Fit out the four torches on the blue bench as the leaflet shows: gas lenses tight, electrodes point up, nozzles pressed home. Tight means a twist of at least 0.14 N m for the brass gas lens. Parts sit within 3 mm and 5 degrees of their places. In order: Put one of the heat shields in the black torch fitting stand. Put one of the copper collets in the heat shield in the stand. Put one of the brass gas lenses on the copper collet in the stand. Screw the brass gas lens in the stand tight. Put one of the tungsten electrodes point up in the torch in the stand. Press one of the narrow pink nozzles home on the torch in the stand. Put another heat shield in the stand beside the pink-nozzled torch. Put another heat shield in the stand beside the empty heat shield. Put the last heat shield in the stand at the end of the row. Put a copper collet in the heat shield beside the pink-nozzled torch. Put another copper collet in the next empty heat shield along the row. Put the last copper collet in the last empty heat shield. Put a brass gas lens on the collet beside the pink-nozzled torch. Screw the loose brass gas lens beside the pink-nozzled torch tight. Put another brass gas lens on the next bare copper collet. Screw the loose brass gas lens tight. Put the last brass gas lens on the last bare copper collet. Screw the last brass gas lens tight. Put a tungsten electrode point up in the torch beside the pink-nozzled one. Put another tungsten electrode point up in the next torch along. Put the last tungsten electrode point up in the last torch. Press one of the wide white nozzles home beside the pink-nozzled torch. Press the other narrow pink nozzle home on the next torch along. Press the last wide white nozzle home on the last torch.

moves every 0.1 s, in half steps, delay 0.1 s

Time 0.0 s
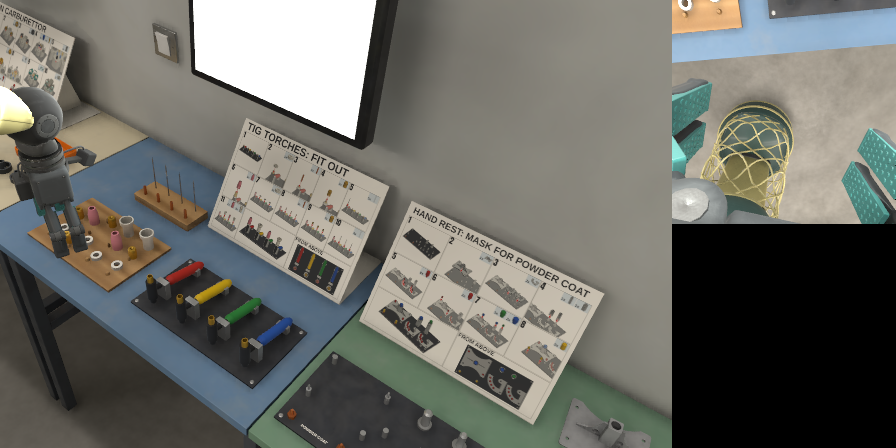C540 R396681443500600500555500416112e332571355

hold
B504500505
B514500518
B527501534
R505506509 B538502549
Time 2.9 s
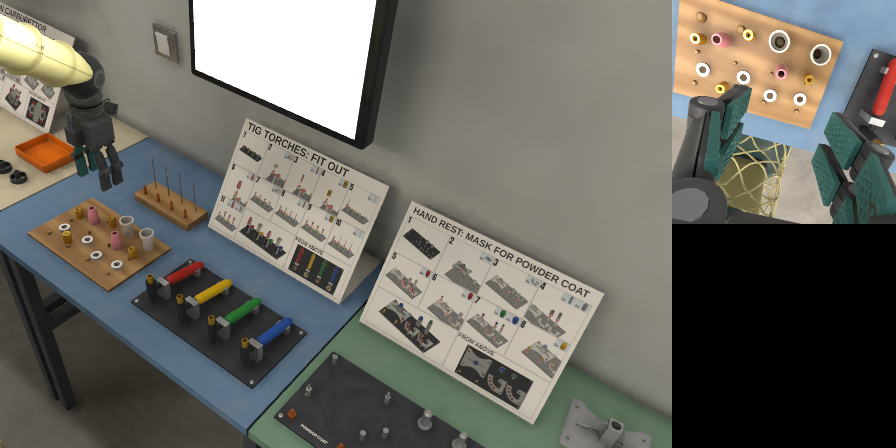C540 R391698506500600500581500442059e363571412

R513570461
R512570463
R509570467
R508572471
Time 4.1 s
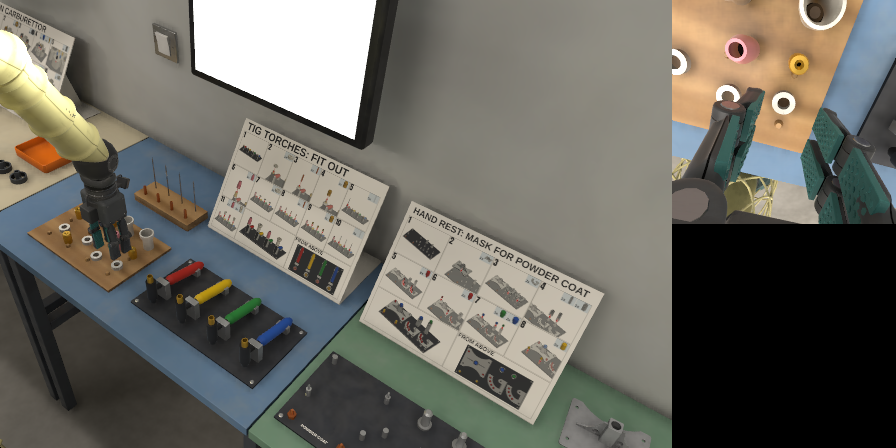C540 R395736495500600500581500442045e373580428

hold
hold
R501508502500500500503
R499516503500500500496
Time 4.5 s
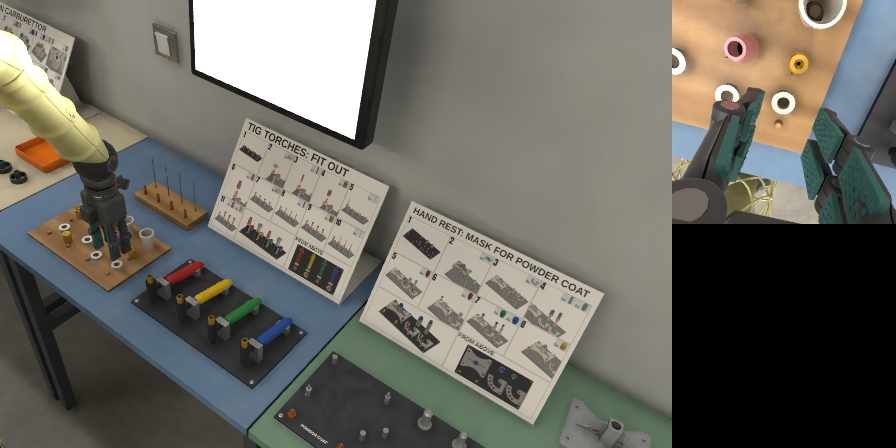C540 R395736495500600500581500442045e374580428

R499528503
R501536504500500500491
R501538504
R501538502
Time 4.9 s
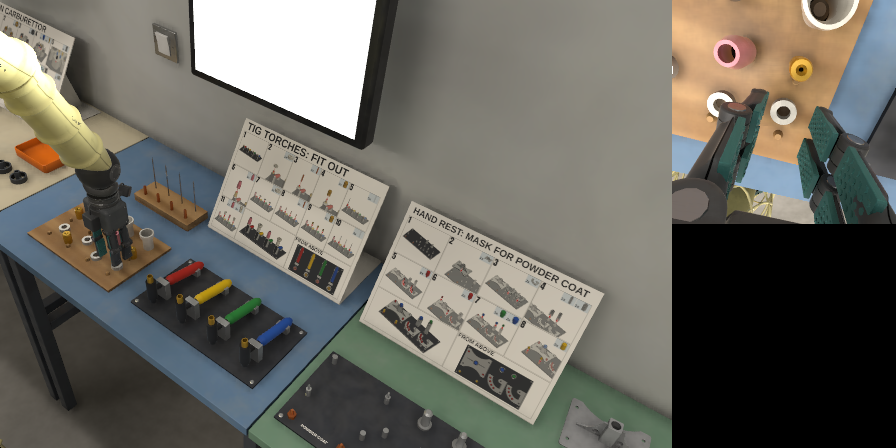C540 R395743495500600500581500442038e375583433

R500534500
R500528500
R500520500
R498514501502500499503
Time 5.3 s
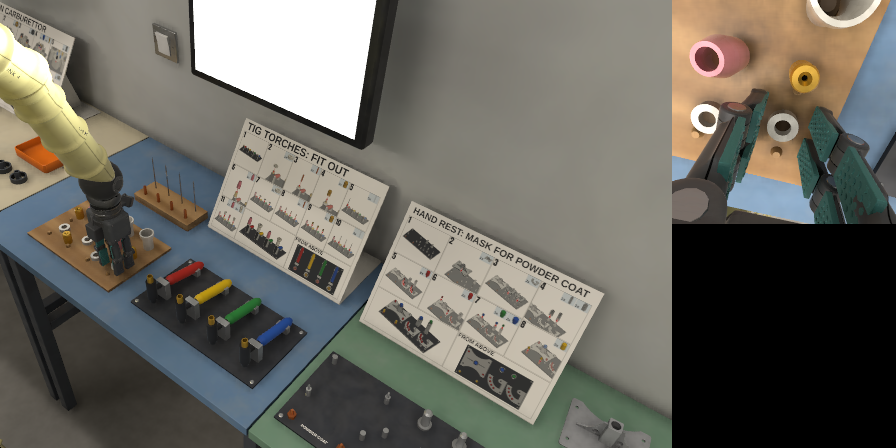C540 R395750495499600500581500442038e377587439

R498508501500500500503
R500502500500500500495
hold
R500502500500500500490
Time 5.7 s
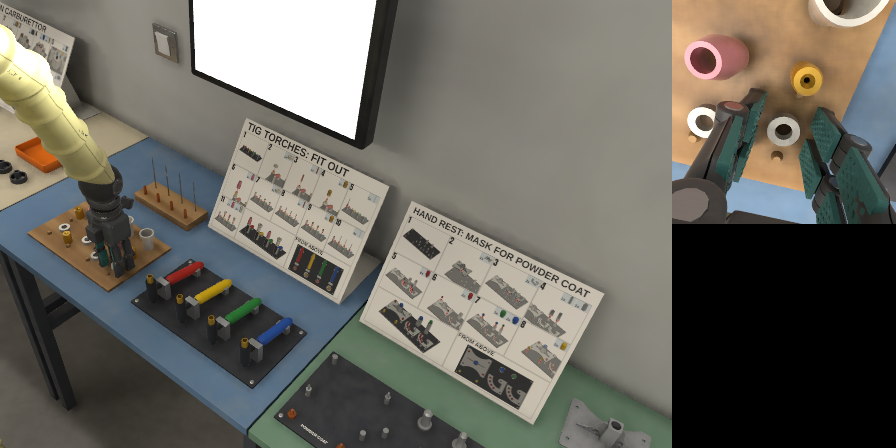C540 R395751495500600500581500442038e377588440

R498502501500500500483
hold
hold
hold
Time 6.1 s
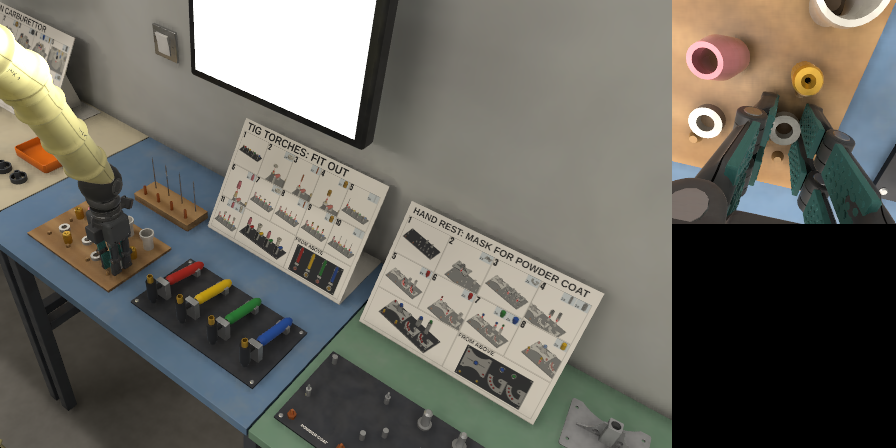C540 R395751496500600500581500442022e377588440

R502502499500500500497
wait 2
R500488500
R500472500
R499452498
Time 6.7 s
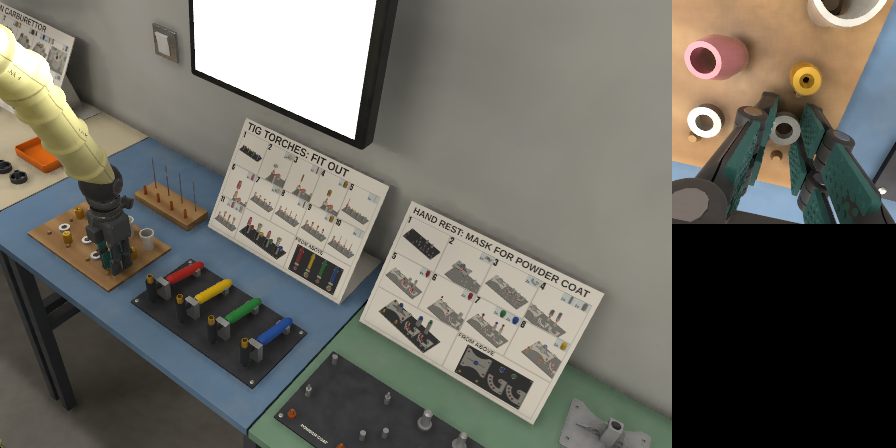C540 R395750496500600500581500442022e377587440

R503438497
R509428490
R516422485
R521424477
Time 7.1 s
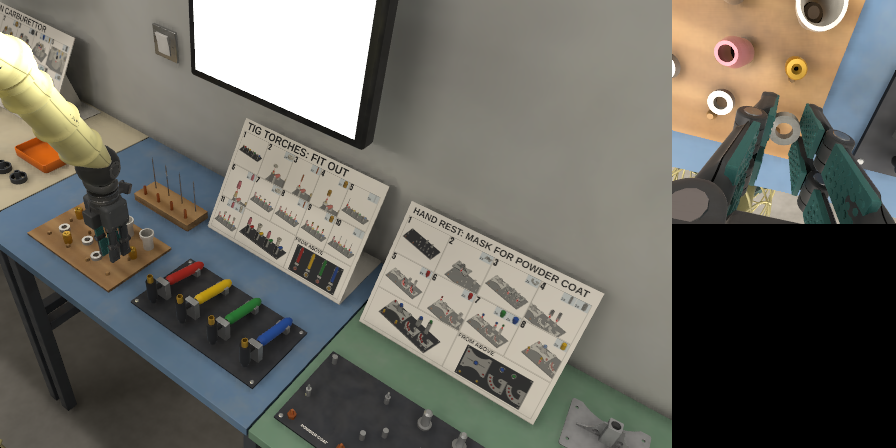C540 R396737494500600500581500442022e374581429

R527430470e505470425
R530440467
R533444468
R526454473
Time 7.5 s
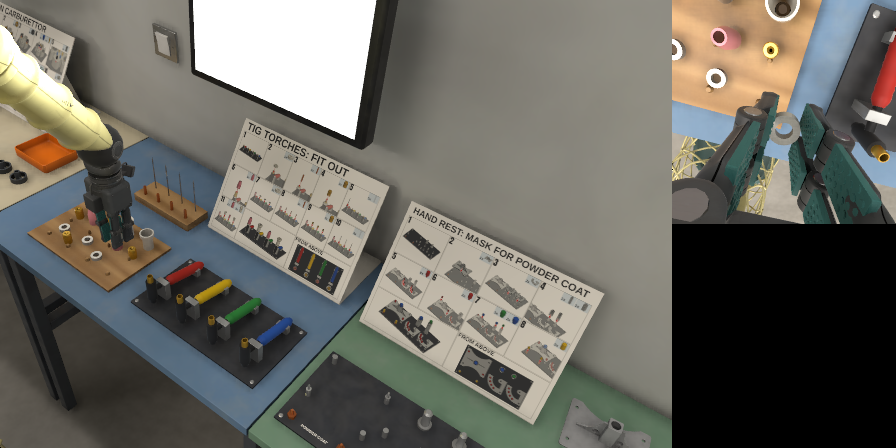C540 R402722488500600501581500442022e374574413

R521464477
R515474483
R511482489
R506490493
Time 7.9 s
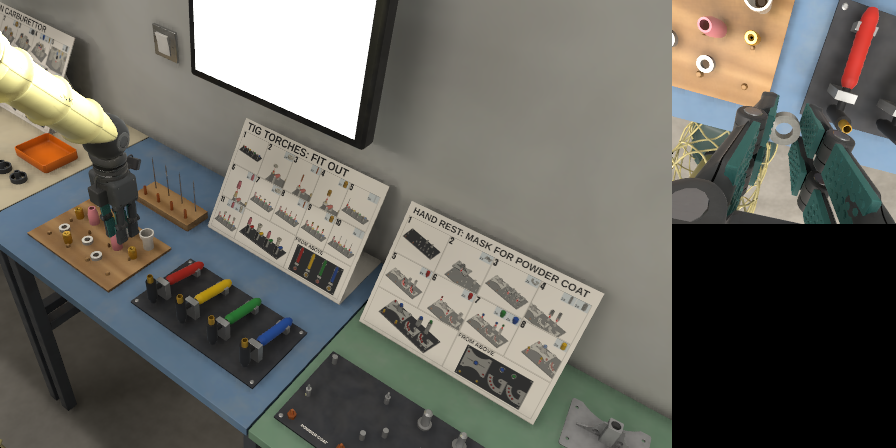C540 R407713483500600501581500442022e375571403

hold
hold
hold
R510500492
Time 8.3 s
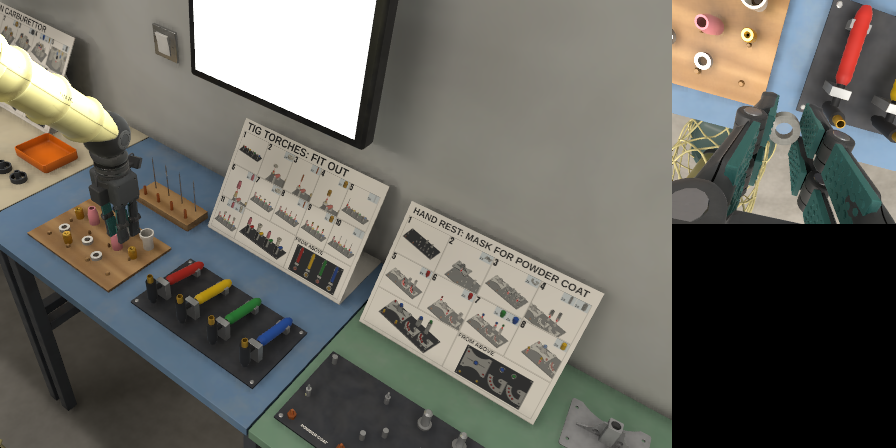C540 R407712482500600500581500442022e375571402

R522500479
R534500466
R541500456
R541500456
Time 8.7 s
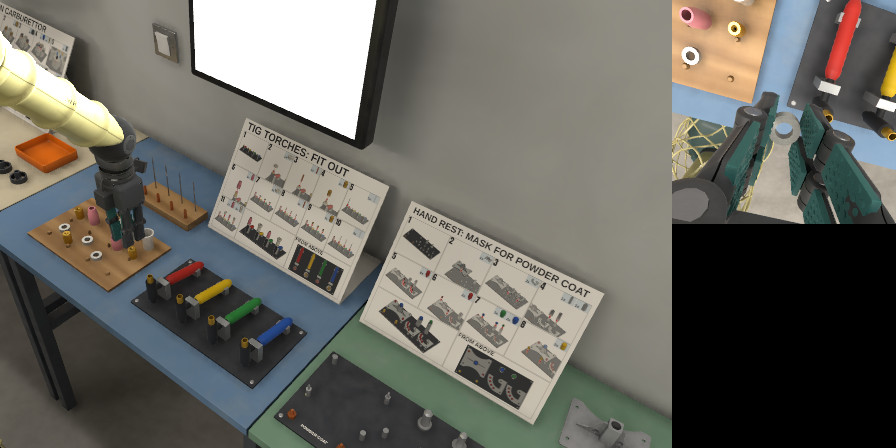C540 R412712478500600500581500442022e377571399

R535500463
R524498474
R519498482
R510500492
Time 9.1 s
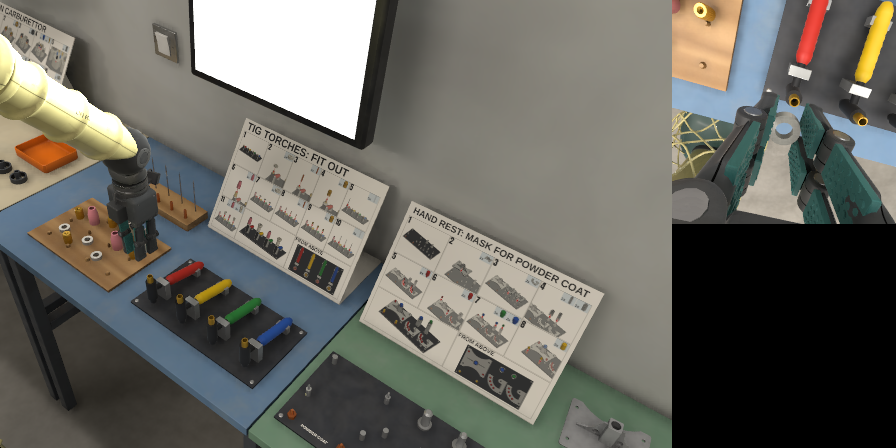C540 R420712470500600500581501442022e381571392

hold
hold
hold
R500508500
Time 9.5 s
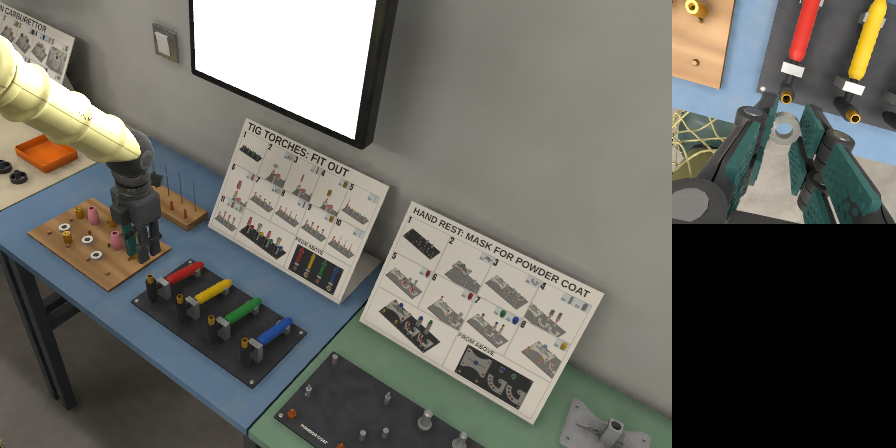C540 R421712469500600500581500442022e381571392

R500518500
R503530501
R503536503
R503540503
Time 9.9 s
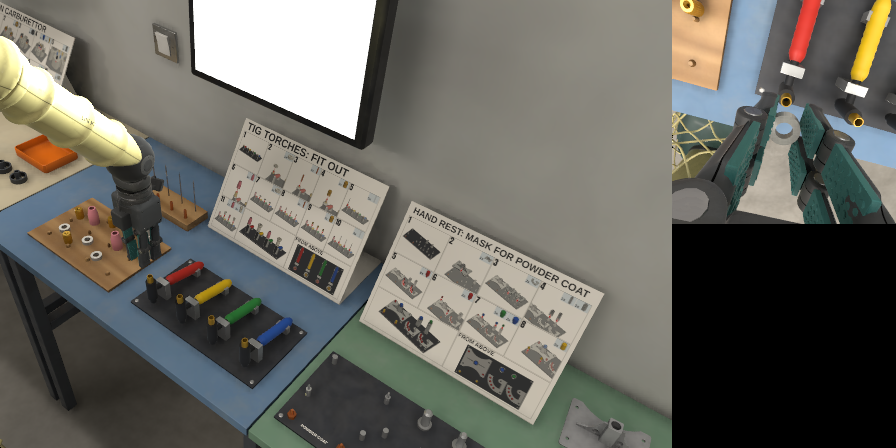C540 R421716469500600500581500442022e383572395

R503540501
R502534499
R500528500
R498522501
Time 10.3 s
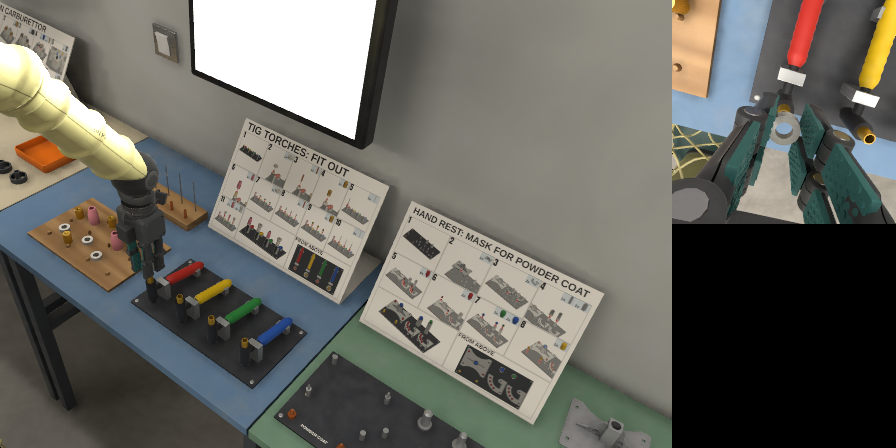C540 R422725469500600500581500442022e387574401

R498516501
hold
hold
hold
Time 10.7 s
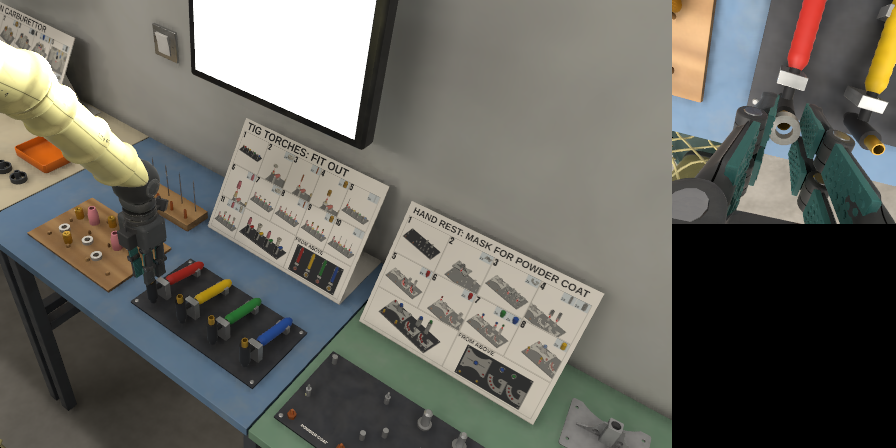C540 R422728469500600500581500442022e388575404

R500500500
hold
R500502500
R498504501
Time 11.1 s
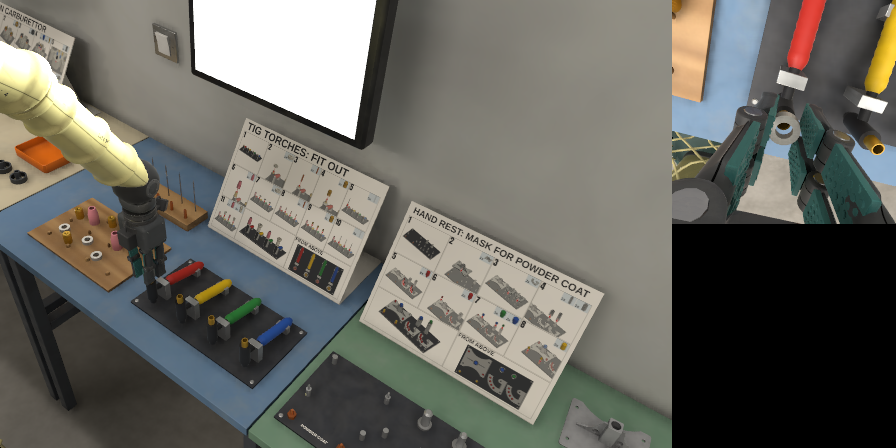C540 R422728469500600500581500442022e388575404

R498504501
R498504501
R500504500
R500504500
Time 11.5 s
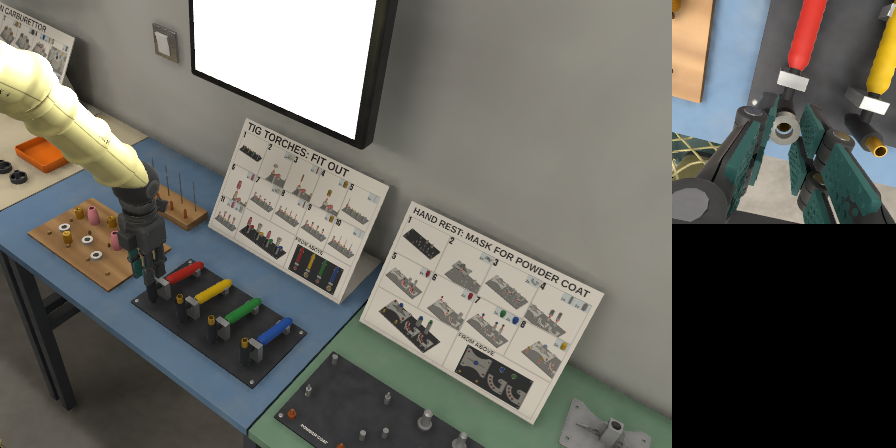C540 R422729469500600500581500442022e388576405

R500504500
R500504500
R498504501
R498504501
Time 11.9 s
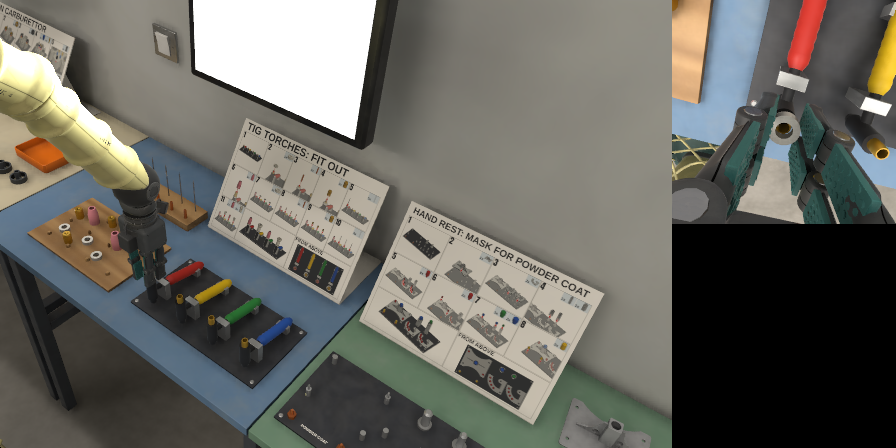C540 R422730469500600500581500442022e389576405

R500504500
hold
R500504500
hold
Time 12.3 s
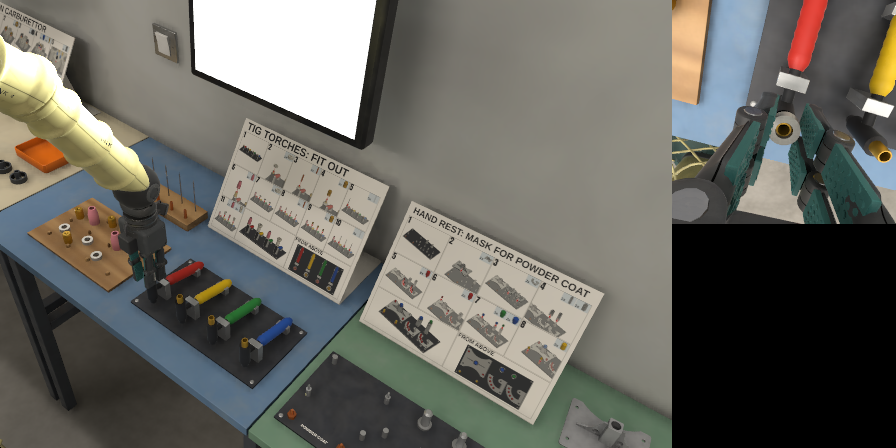C540 R422731469500600500581500442022e389576406

R497504499
R499504498
R500504500
R500504500
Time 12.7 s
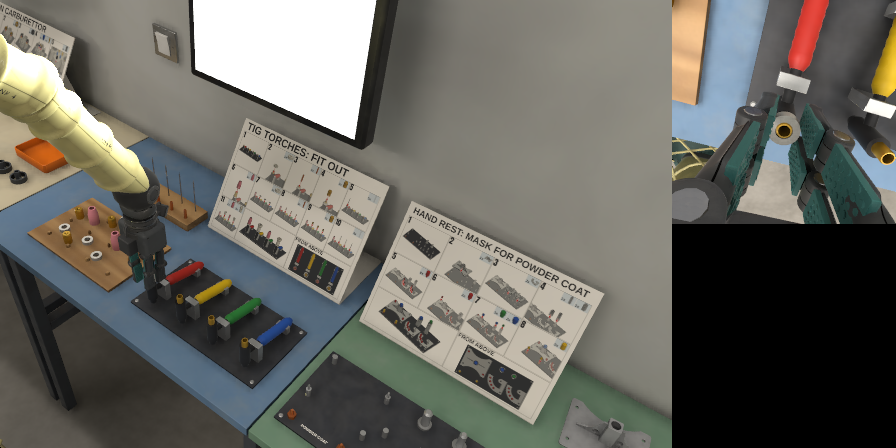C540 R422732469500600500581500442022e389577407

R498504501
R498504501
R500504500
R500504500
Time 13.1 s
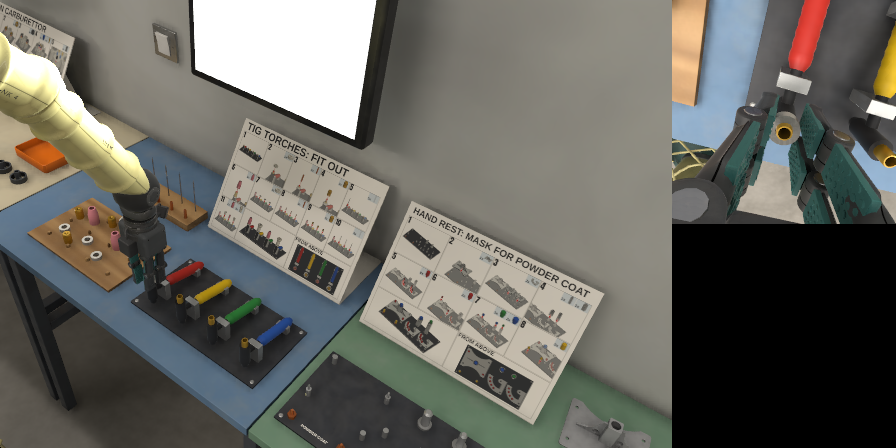C540 R422733469500600500581500442022e390577408

R500504500
R500500500
hold
hold
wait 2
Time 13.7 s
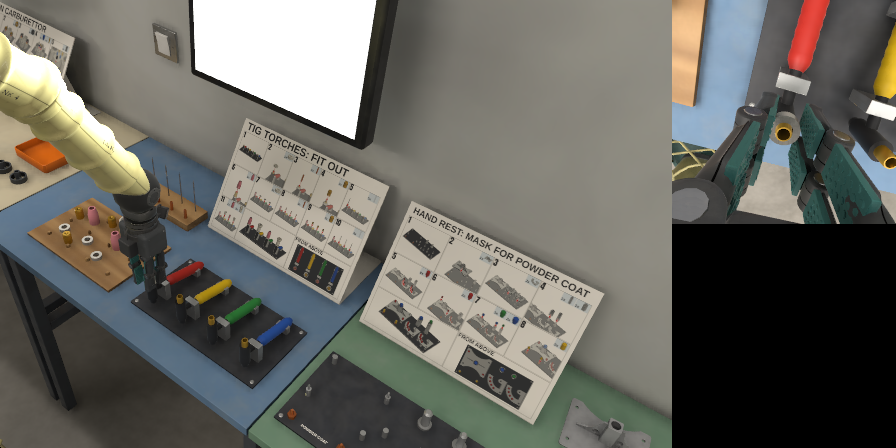C540 R422733469500600500581500442022e390577408

hold
R500500500500500500510
hold
hold
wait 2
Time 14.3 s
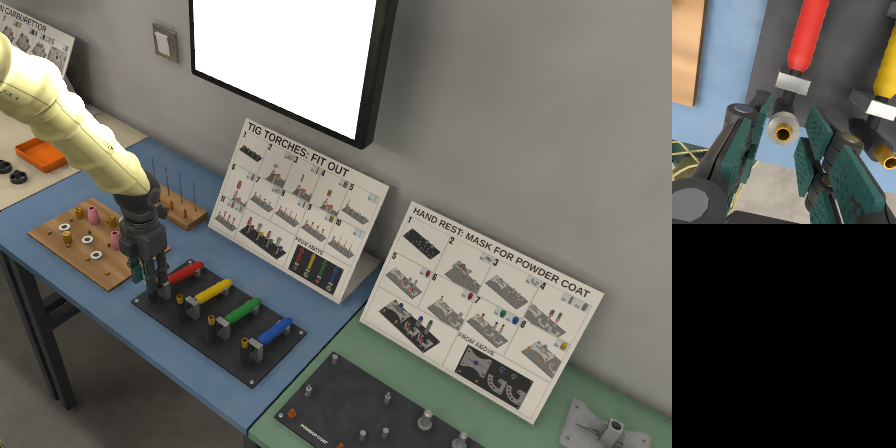C540 R422733469500600500581500442032e390577408

hold
R498484501
R499468503
R496452512
R492446524
